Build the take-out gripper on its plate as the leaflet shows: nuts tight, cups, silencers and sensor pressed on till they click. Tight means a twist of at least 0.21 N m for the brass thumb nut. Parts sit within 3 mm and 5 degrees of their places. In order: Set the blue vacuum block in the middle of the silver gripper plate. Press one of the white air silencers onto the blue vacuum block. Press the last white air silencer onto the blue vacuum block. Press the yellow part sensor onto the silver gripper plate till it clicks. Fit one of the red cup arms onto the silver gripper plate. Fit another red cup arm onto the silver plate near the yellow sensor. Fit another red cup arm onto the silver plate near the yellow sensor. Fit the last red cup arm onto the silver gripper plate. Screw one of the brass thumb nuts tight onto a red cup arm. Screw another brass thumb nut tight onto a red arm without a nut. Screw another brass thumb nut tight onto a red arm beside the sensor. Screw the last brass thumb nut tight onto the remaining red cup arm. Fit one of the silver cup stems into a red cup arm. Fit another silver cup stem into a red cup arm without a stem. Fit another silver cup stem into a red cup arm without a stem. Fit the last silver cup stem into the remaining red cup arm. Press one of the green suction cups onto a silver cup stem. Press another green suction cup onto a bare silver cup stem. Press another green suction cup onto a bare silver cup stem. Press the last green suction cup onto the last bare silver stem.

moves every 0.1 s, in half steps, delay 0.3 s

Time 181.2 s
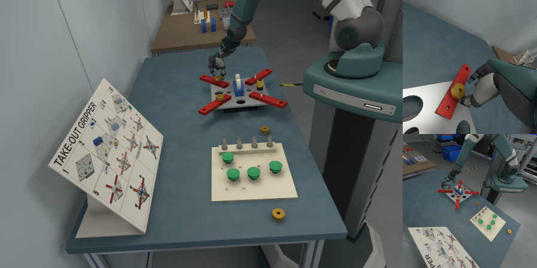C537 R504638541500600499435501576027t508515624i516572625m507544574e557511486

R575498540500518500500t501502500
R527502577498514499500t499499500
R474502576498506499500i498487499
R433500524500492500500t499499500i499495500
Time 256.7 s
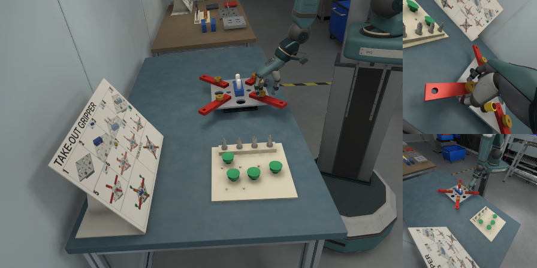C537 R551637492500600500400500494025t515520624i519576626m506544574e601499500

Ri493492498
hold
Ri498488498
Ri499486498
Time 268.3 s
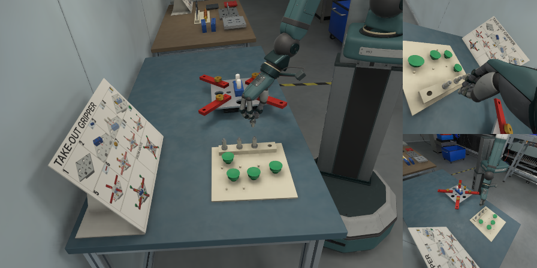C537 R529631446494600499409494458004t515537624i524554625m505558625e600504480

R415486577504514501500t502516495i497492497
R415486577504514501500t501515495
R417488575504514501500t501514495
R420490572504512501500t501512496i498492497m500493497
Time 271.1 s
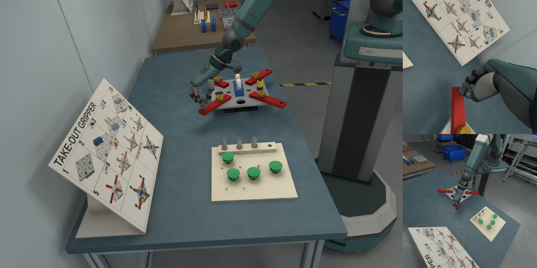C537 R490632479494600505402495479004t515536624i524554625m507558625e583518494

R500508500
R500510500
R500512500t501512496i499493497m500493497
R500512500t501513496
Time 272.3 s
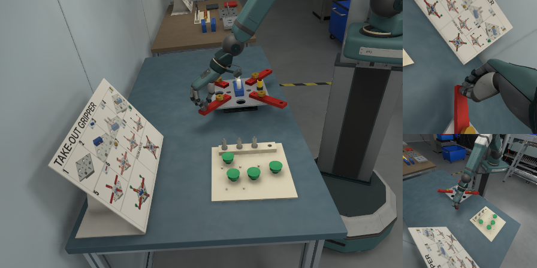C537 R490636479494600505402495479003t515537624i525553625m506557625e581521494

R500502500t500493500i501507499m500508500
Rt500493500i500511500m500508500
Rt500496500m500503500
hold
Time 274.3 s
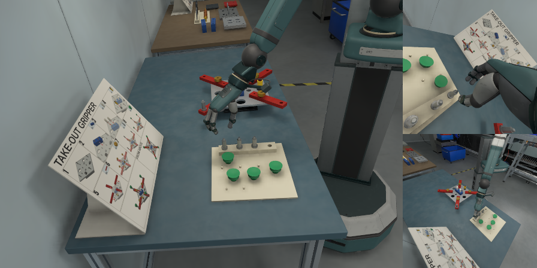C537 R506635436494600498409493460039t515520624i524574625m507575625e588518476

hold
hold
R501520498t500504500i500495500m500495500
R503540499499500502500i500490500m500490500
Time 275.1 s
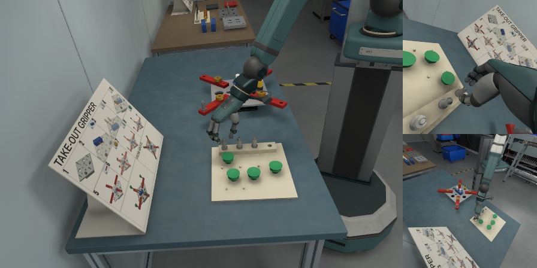C537 R506644435493600497409493459030t515523624i524568625m507568625e585524474

Rt500503500
Rt500499500i500501500m499500500
Rt500504500i500498500m499498500
Ri500496500m500496500
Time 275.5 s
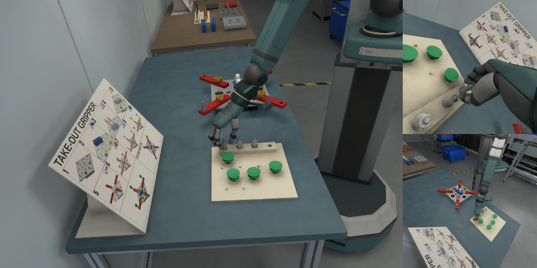C537 R506648435493600497409492459023t515527624i524565625m507565625e583527473

hold
Rt500504500i500496500m500496500
Ri500496500m500496500
Rt500503500i500496500m500496500
Rt499503500i500495500m500496500
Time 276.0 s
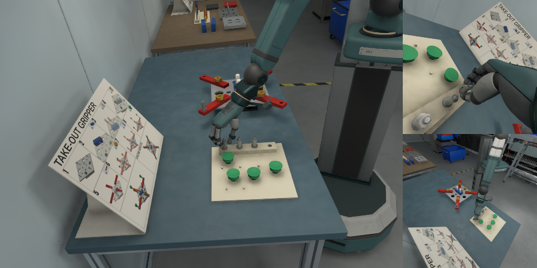C537 R506648435493600497409492459016t516530624i524562625m507561625e583527473

Rt499503500
Rt500501500m500501500
Rt501505499i499498499m500497499
Rt501511496i499496498m500494497
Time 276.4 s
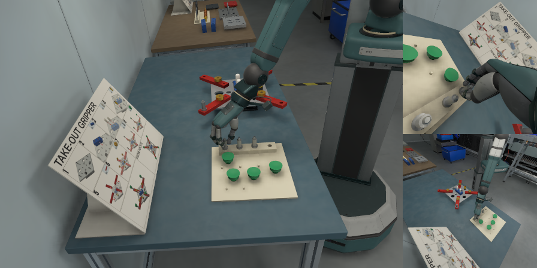C537 R506648435493600497409492459009t515533624i524557625m506557625e583527473

Rt501512496i499495498m499492497
Rt501512496i499494498m499492497
hold
hold
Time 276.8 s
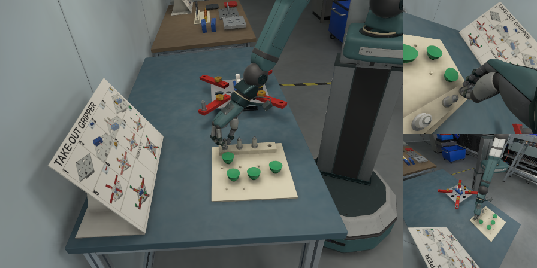C537 R506648435493600497409492459006t516535624i523555625m507557625e583527473

R500466500
R499432504
R497414528500506500500t501513496m500493496
R495424559501510498500t500512496
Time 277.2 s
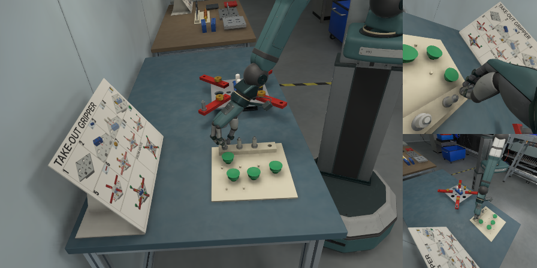C537 R506648435493600497409493459005t516535624i524555625m506556625e583527473

R489444587501516498500
R486464603500518500500t500514495m499492496
R486474609500520500500t500512496m499493497
R485476611501520498500
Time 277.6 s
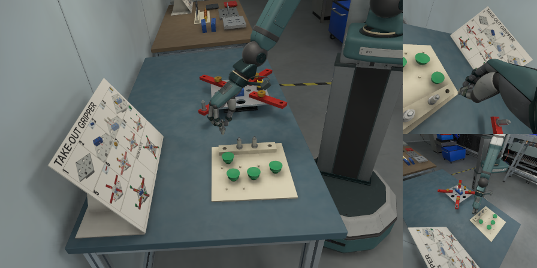C537 R505632443493600497407493464005t516535624i524554625m506556625e588517478

R485474613503520499500t501513496m500492497
R486476616503520499500t501515495i499494498m500491496
R486478616502520501500t501517494i498493497m500490495
R485480613500520500500t501515495i498494498
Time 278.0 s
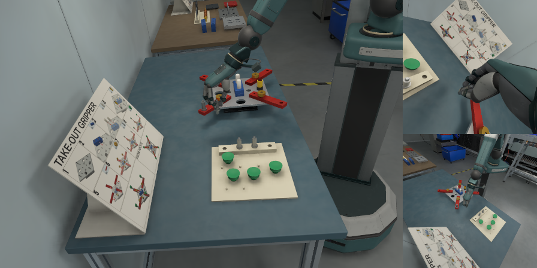C537 R502626465493600498403493478005t515536624i524554625m506556625e590510488

R486486616501520498500t501516494i498493497
R486492616501520498500t500513495i499495498m500492496
R485496618500520500500t500515495i499494498m499491496
R485502618500520500500
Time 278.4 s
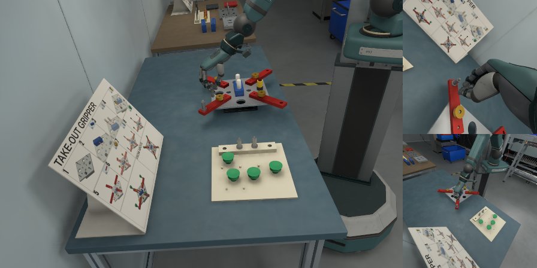C537 R499621488493600499401493492005t516536624i523554625m506556625e592507498

R488506616500520500500t500514495i499495498
R488508616500520500500t501515494i499494497m500490495
R486508616500520500500t500514495
R485510618503518499500i499494498m500491495
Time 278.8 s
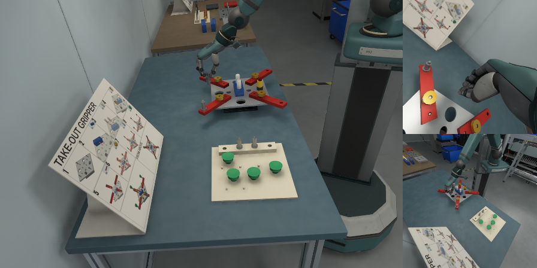C537 R496621511494600501400494507004t515536624i523554625m505556625e591508507

R488510616503518499500t500515495m500490495
R490512611502518501500
R492526586500514500500
R494540555500508500500
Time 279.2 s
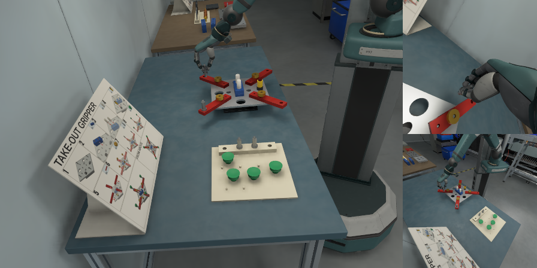C537 R493623535495600502402495521004t515536624i524554625m506556625e588512516

R497532527
Rt500509497i499498499m499493497
hold
R502500501
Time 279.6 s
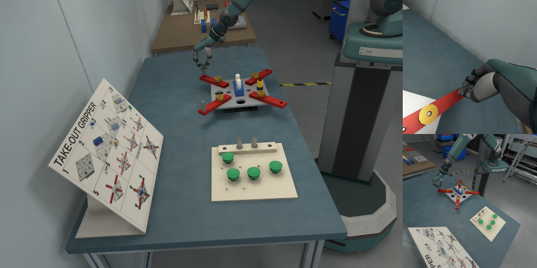C537 R491630550496600502404495529004t515536624i524554625m507556625e585518524

hold
R500500500500500500500
hold
hold
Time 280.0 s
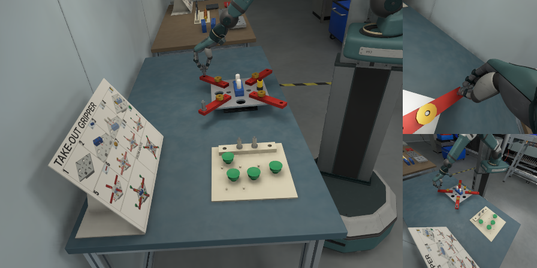C537 R491630551495600502404495529005t515535624i524554625m506556625e584519525

Rt500511497m499492496
hold
hold
R499502504
R498504506
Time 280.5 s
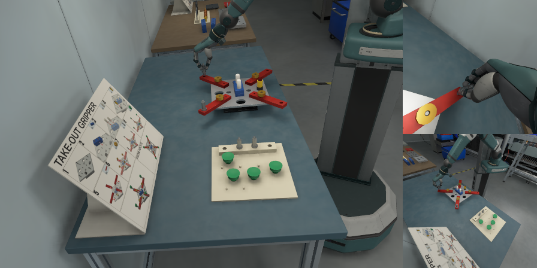C537 R491630551495600502404495529005t515535624i524554625m506556625e584520525

R499504504
R499504502t500509497m500493496
R500504500
R500504500
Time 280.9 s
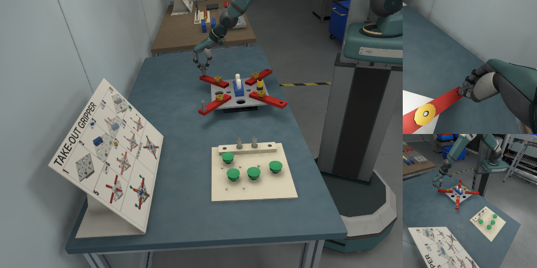C537 R491631551495600502405495529005t515536624i524555625m505556625e584520525

R500504500
R500504500
R502504501
R500504500t499510497
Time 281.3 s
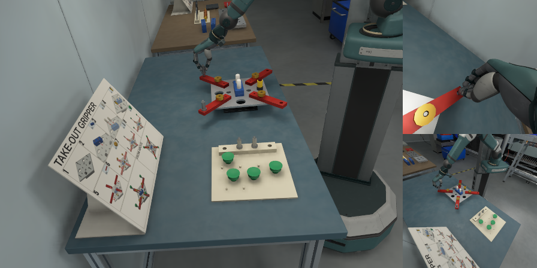C537 R491632551495600502404495529005t516535624i524555625m506556625e584521525

R500506500
R500508500
R500510500
R500510500
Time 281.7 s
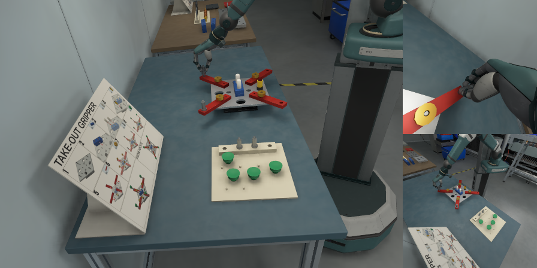C537 R491633551495600502405495529005t515535624i524555625m506556625e583521526

R500512500
R502510501
hold
R500502500
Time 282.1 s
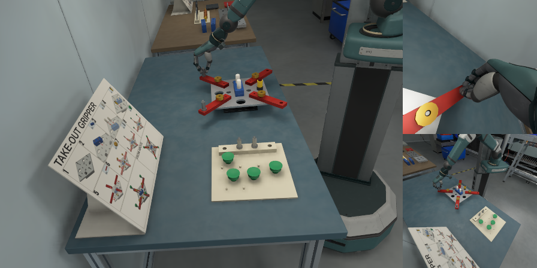C537 R491635551495600502404495529005t515535624i524555625m506556625e583522526

R500502500
hold
Rt500509497m500494497
R500500500t500503499i500499500m500498499
Rt500499500i500501500m500501500
Rt500497500i500503500m500503500
R500500500t500495500i500505500m500505500
Rt500493500i501510500m500508500
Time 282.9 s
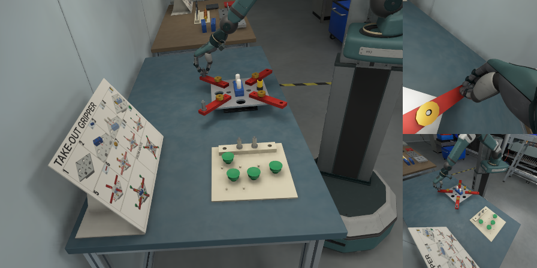C537 R491636551495600502405495529006t515535624i524555625m506557625e582523526

Rt500495500i500508500
Rt500498500m501503500
hold
R501494498t500494500i500506500m500506500
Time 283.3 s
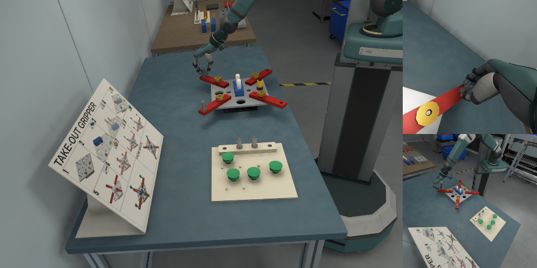C537 R491636551495600502405495529019t515529624i524562625m506564625e582523526

R503470484500498500500t500491500i500509500m500509500
R508450463500494500500
R517460432500490500500
R521486408500486500500
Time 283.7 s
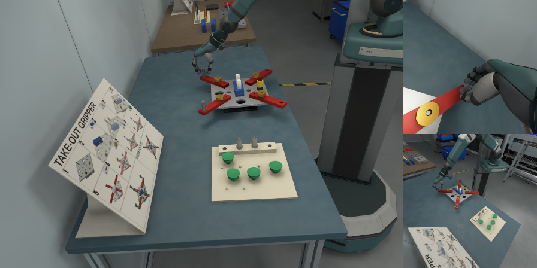C537 R491635551495600502404495529028t515526624i524568625m506568625e582523526

R523502396500484500500
R524504392500482500500
R525502390500482500500
R525502390498482499500
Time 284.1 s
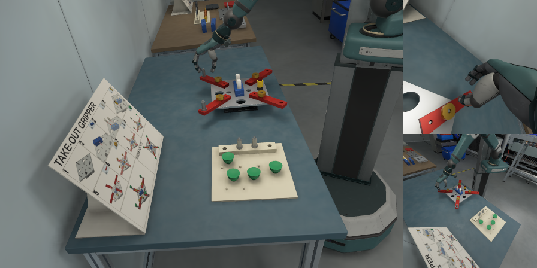C537 R494628536495600502402494521040t515519624i524574625m506574625e586515520

R522502391498482499500
R523502389500480500500
R523502389499480502500
R524502388498480499500
